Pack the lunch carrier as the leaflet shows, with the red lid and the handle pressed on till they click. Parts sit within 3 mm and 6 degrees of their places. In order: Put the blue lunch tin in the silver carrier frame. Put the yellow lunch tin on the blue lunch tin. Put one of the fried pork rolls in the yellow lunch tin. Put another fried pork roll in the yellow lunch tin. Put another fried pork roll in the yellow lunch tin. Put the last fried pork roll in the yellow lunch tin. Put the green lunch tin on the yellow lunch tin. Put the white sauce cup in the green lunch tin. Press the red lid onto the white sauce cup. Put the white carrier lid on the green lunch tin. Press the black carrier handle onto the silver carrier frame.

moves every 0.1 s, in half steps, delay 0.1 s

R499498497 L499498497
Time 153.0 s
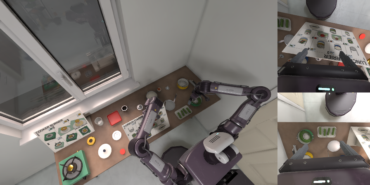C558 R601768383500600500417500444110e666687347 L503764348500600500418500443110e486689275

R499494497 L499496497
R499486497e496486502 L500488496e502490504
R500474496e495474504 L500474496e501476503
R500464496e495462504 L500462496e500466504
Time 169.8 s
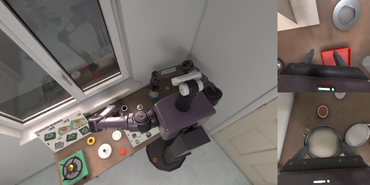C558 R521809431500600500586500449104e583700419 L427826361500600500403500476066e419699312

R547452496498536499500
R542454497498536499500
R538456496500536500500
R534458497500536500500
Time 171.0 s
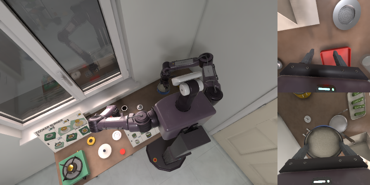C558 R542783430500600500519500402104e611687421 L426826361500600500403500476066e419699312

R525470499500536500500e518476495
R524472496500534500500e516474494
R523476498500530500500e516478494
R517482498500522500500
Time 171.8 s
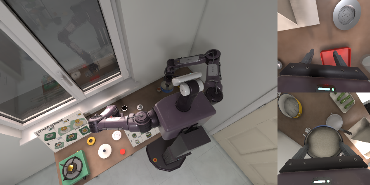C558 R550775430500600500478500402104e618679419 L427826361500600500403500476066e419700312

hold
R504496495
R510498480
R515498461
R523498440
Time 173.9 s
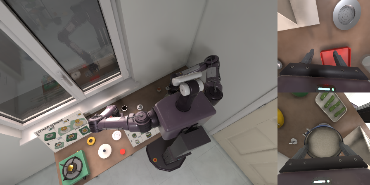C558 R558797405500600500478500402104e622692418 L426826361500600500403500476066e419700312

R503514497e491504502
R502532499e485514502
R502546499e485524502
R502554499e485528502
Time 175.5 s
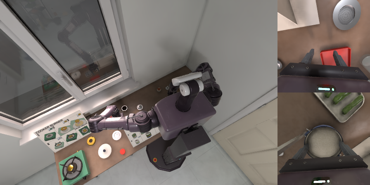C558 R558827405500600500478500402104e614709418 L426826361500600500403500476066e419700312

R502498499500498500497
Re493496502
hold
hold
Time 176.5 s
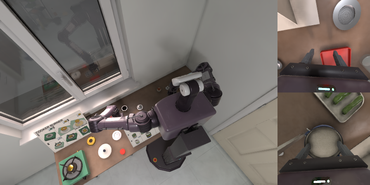C558 R558827405500600500479500402092e613708418 L427826361500600500403500476066e419700312

R502456501
R503458503
R502464517500502500500
R501472535e503474505
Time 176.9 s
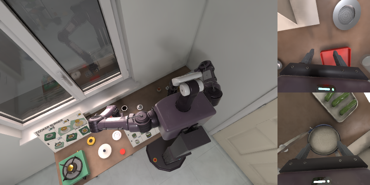C558 R558818406500600500479500402092e616704418 L427826361500600500403500476066e419700312

R505476559e501472504
R509476579500502500500
R521480591
R535486592500504500500
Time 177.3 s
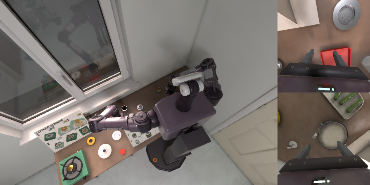C558 R558813418500600500477500403092e618698419 L426826361500600500403500476066e419700312

R551492588
R561498581502504501500e520488495
R571504575502504501500e530500489
R579508569500504500500e533512486
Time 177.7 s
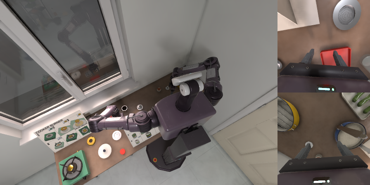C558 R568811438500600500475500403092e623695418 L427826361500600500403500476066e419700312

R585512560500504500500
R586514557502504501500
R586516557502504501500
R582516558500504500500
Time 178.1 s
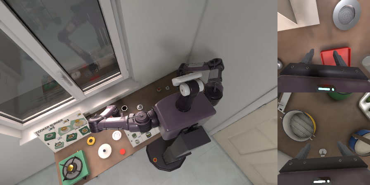C558 R586814453500600500472500404092e630697415 L427826361500600500403500476066e419700312

R574512557500504500500
R560510554e479512507
R543506541e474508512
R526502528
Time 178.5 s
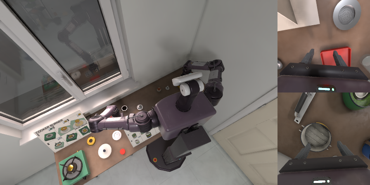C558 R602817466500600499469499405092e630699415 L427826361500600500403500476066e419700312

R515500514
hold
hold
hold
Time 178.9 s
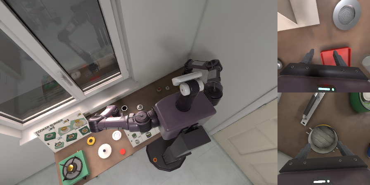C558 R605817470500600500469500405092e628700415 L427826361500600500403500476066e419700312

hold
hold
R499500498500502500500
hold
hold
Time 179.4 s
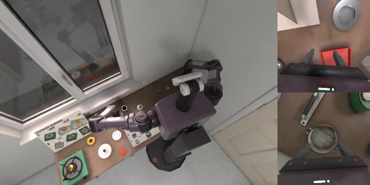C558 R605818470500600500469500405092e628700415 L427826361500600500403500476066e419700312

hold
R500512500500496500500
R501528502500494500500e479532501
R499542502500494500500
R500548500
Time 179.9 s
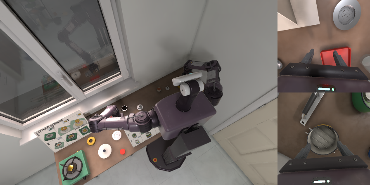C558 R605821470500600500471500404092e626703416 L427826361500600500403500476066e419700312

R500540500
R502526499502500501518
R502512499
R501504498
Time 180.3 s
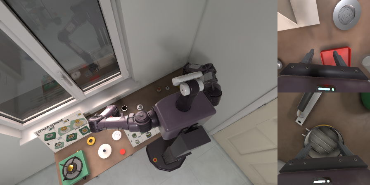C558 R605830471500600500472499404092e621710416 L427826361500600500403500476066e419700312

R501500498
hold
hold
hold
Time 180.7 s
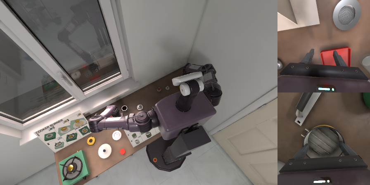C558 R605831471500600500472500404104e620711415 L427826361500600500403500476066e419700312

hold
R501482496
R499466496
R495458495500498500500
R485458488
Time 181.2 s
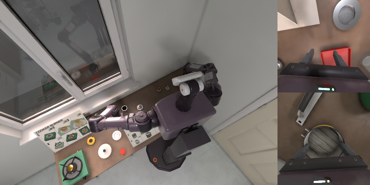C558 R605827471500600500472500404104e623708415 L427826361500600500403500476066e419700312

R467452477500498500500
R451446466500498500500
R441440459500498500500
R434438455500498500500e508466502
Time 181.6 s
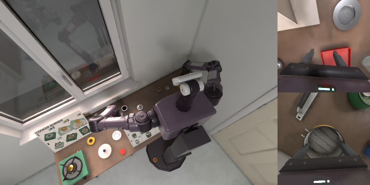C558 R598817466500600500474500403104e629701415 L427826361500600500403500476066e419700312

R430438452500498500500e501464502
R431438450
R431440448498498499500
R431440448
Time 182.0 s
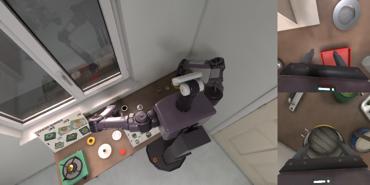C558 R583803456500600501475501403104e631694415 L427826361500600500403500476066e419700312

R431440448
R430442446499498502500
R430444446
R434446445500498500500e465480513
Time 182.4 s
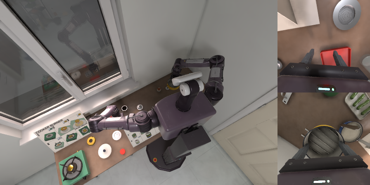C558 R567790445500600500476500403104e628690416 L427826361500600500403500476066e419700312

R440450446e459476514
R447458450498498499500e457472513
R460468464e466468509
R475478477500498500500
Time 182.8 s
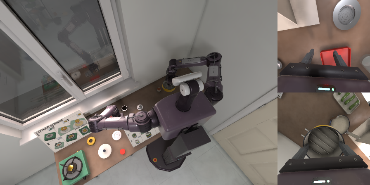C558 R553780433500600500477500403104e621684419 L426826361500600500403500476066e419699313

R489488489
hold
hold
hold
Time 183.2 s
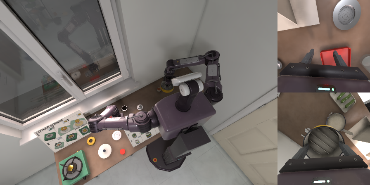C558 R549777430500600500478500402104e618682419 L426826361500600500403500476066e419700312

hold
hold
hold
R504498495
R510500480
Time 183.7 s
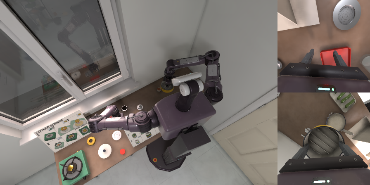C558 R549777430500600500478500402104e618682419 L426826361500600500403500476066e419700312

R515500461
R521500439
R527500424
R528502421e522502494
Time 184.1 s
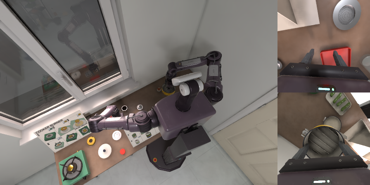C558 R553777420500600500478500402104e621682419 L427826361500600500403500476066e419700312

R524504426e516498496
R519514445
R514526464
R507536481
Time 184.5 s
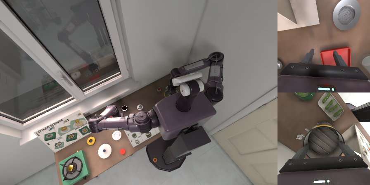C558 R557780406500600500478500402104e624683418 L426826361500600500403500476066e419700312

R504542495
R504548499
R503552497499500502500
R502546499
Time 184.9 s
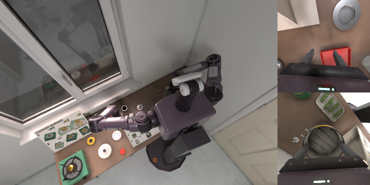C558 R558790405500600500478500402104e623689418 L426826361500600500403500476066e419700312

R502536499
R501524498
R502516499
hold
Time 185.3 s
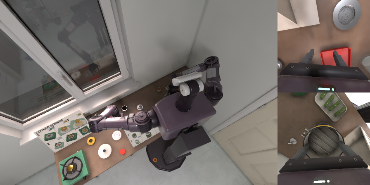C558 R558798405500600500478500402104e622694418 L427826361500600500403500476066e419700312

hold
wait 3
R504498499
hold
hold
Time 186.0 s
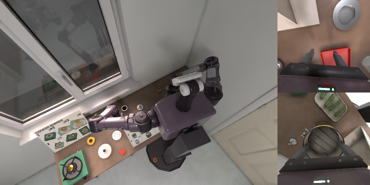C558 R558798405500600500478500402104e622694418 L426826361500600500403500476066e419700312

hold
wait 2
R502518499
R502538499e487516503
R502554499e481522503
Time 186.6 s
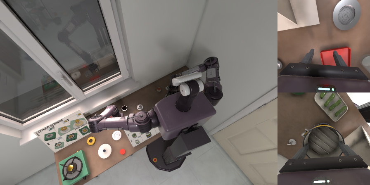C558 R558802405500600500478500402104e622695418 L426826361500600500403500476066e419700312

R502558501
R502552499
R503540497
R502530499
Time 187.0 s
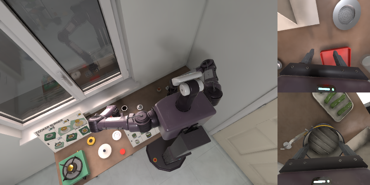C558 R558814405500600500478500402104e619701418 L426826361500600500403500476066e419699313

R502520499500500500490
R502510499500500500490
R501504498500500500490
hold
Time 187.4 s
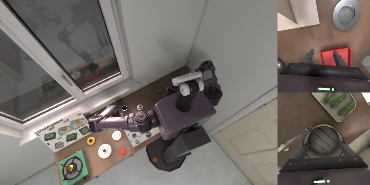C558 R558818405500600500478500402102e617704418 L426826361500600500403500476066e419699313

hold
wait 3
R502482499500500500503
R502464499
R502454499
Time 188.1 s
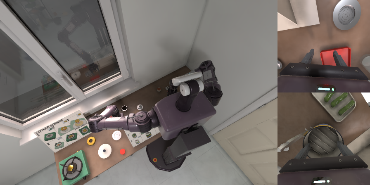C558 R558816405500600500478500402094e618704418 L426826361500600500403500476066e419699313

R503454497e507472504
R501462488500506500495
R498474477500512500460
R495482464500518500460
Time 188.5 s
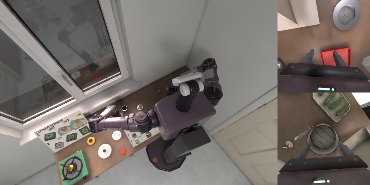C558 R558807404500600500476500403097e620699419 L427826361500600500403500476066e419700312

R497486451500526500460
R503490445500530500460
R509492444500532500460
R520498449500534500465
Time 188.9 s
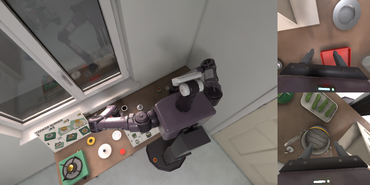C558 R557804395500600500459500409065e619701419 L426826361500600500403500476066e419700312

R529504454500534500500e514510495
R540512459500534500500
R547518465500534500500
R552528471500534500500
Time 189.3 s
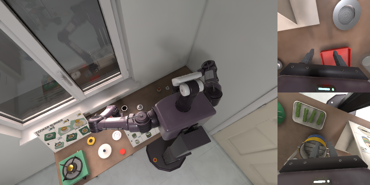C558 R563805385500600500437500423030e622704417 L426826361500600500403500476066e419700312

R553536473500534500500
R552546475500534500500e560530462
R548552478500534500500e561532459
R539552478500530500500e542526466
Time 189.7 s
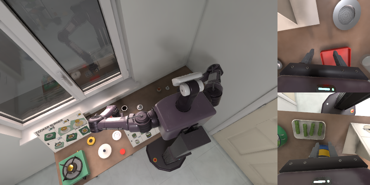C558 R574813379500600500418500442030e633709411 L426826361500600500403500476066e419700312

R531548479499526502500e531522469
R519536482499520502500e524522473
R511524489502514501500e515518481
R507512496
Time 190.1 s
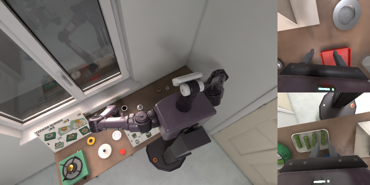C558 R580823374500600499408500460030e641715404 L427826361500600500403500476066e419700312

R503504497500502500500
hold
hold
R502498499
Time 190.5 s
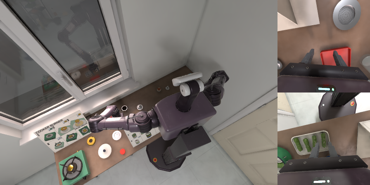C558 R581825374500600500407500463030e642716402 L427826361500600500403500476066e419700313

hold
R502506499
R502518501500502500500
R501528502500504500500
R501536502
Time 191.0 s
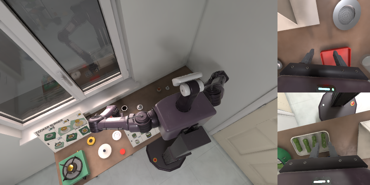C558 R581827374500600500407500463030e641717402 L427826361500600500403500476066e419700313

R502536501
R502528499
R502518499499502502497
R502508499
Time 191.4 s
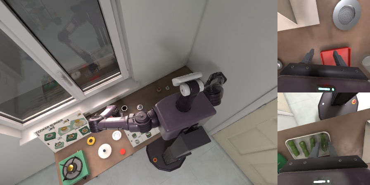C558 R581834375501600500407500464030e639720402 L427826361500600500403500476066e419700313

R502502499
hold
hold
R502500501500500500497
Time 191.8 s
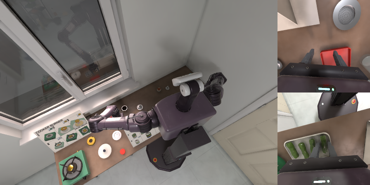C558 R581835374500600500406500465027e639721402 L427826361500600500403500476066e419700312

hold
R500500500502500501497
hold
R503500497500500500497
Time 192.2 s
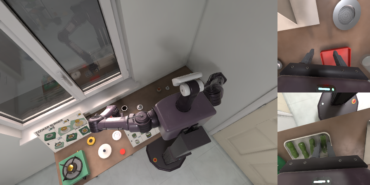C558 R581835375500600500406500465021e639721402 L427826361500600500403500476066e419700313

hold
R502500499
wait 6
R500502500
hold
hold
R502498499
R502482499
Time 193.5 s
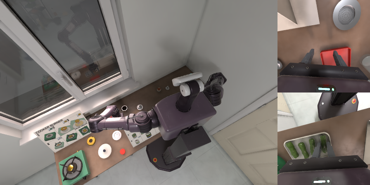C558 R581835375500600500406500465020e639721402 L427826361500600500403500476066e419700313

R502464499500498500500
R500452500500492500500e509476506
R498448499499484502500e504472509
R498452501499474502500
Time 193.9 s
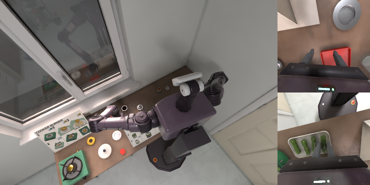C558 R581828375500600500407500463020e641718402 L427826361500600500403500476066e419700313

R495458503499468502500
R495462505499464502500
R494466507498464501500
R492470508498464501500
